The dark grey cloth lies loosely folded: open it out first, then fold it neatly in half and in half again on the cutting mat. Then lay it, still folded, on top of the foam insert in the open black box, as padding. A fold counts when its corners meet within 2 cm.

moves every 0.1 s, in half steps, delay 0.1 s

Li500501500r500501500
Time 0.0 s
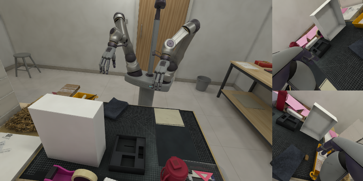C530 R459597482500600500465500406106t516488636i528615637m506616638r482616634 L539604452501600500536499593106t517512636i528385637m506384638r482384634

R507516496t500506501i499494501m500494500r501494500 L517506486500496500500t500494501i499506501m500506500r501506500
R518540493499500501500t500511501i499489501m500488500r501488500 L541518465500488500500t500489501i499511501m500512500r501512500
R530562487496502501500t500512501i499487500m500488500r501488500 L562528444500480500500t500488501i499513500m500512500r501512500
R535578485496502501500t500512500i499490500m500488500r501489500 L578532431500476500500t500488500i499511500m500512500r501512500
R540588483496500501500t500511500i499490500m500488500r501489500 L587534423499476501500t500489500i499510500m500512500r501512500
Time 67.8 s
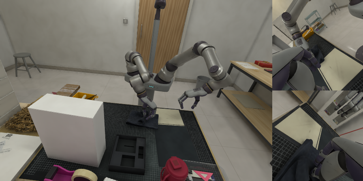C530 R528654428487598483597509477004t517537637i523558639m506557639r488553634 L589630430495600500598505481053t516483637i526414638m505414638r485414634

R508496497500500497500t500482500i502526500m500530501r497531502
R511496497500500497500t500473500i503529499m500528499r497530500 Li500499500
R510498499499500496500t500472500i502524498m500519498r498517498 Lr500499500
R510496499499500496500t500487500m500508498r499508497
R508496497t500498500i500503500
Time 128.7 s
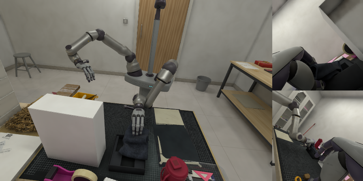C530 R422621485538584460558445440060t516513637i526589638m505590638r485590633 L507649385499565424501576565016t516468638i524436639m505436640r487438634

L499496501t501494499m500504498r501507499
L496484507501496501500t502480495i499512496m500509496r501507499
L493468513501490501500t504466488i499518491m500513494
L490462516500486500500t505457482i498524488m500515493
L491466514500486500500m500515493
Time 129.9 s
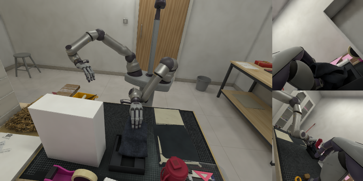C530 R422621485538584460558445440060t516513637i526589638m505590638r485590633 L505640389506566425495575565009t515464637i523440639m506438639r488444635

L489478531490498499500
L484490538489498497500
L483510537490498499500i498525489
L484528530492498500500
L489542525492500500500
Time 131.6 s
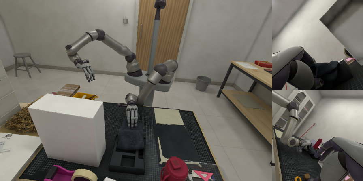C530 R422621485538584460558445440060t516513637i526589638m505590638r485590633 L500652401507555417495583555008t515463637i523439639m505437640r488444635

L491448525501496496500
L486444537500496494500
L480456545501496496500
L470472555501494496500
L464490558500492494500
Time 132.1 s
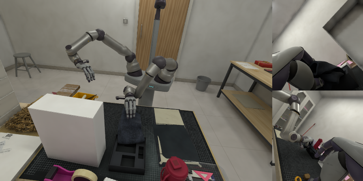C530 R422621485538584460558445440060t516513637i526589638m505590638r485590633 L497640410512556418497583556008t515463637i523439639m506437640r488444635

L462500561500490494500m500517492
L464502561501492496500
L463502562501492496500
L463502562501492496500t506461482i498527488
L462502564500492494500m500517491
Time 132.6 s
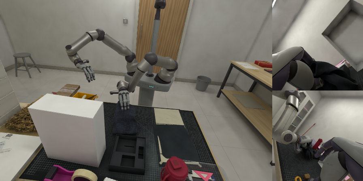C530 R422621485538584461558445440060t516513637i526589638m506590638r485590633 L486640429521556420496582557008t515463637i523439639m506438640r488444635

L467502561500492494500
L471504565501494496500
L476502566501496496500
L481504569
L486504571503500497500t506460482
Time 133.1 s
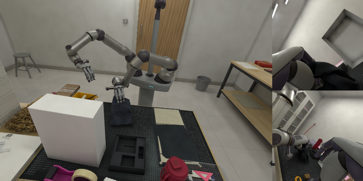C530 R422621485538584461558445440060t516513637i526589638m506590638r485590633 L479641447527555421497582557008t515463637i523440639m506438640r488444635

L488502568503500497500
L491504568500500497500
L494512568500500497500
L494522568501500496500
L494534559
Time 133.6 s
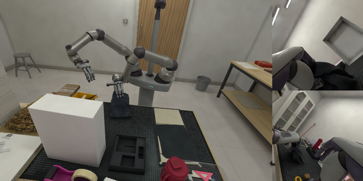C530 R422621485538584461558445440060t516513637i526589638m506590638r485590633 L476643464527556421500582558008t515463637i523440639m506438640r488444635

L497544551
L500550542
L501552535
L501544527
L500532520
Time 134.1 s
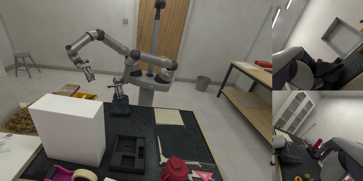C530 R422621485538584460558445440060t516513637i526589638m506590638r485590633 L476655476528555422500582558008t515463637i523440639m506438640r488444635

L500516511
hold
hold
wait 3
L501502499501500499500t505467486i498520491m500512493r500499500
L503504500t503492497i500497499m500493498r499488501
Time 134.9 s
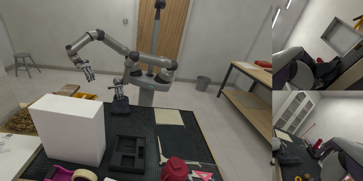C530 R422621485538584460558445440060t516513637i526589638m505590638r485590633 L476658478528556422500581558008t515463637i523440639m506438640r488444635

L503504500501502499500t502520500i502477500m500475498r497468501
Lt501529500i503472500m500471499r497464499
L500500497501502499500t501532499i502476498m500477498r498476498
Lt500516499i502484498
L499502499500500497500t500504499i501493498m500497499r500497499
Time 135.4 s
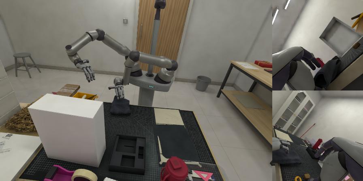C530 R422621485538584460558445440060t516513637i526589638m505590638r485590633 L477659478528556422502581559067t517492637i526410639m505407638r484407635

hold
L499502499501502499500t500498500i500501500
hold
L500502497
L500502497500502497500
